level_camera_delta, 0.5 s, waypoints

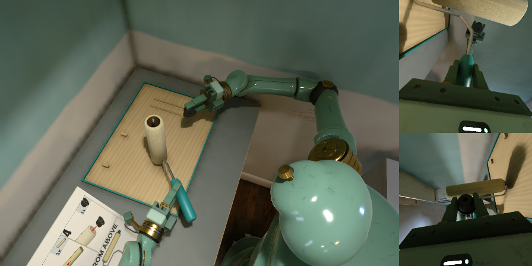R -1 720 547, -84 6 -54, -1 99 11, 35. L -29 761 285, 46 0 89, 0 -100 0, 31. Base. Camera 911, 4 84 53, 100 -5 0

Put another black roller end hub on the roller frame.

R481459483444485467490 L500500500499500500490
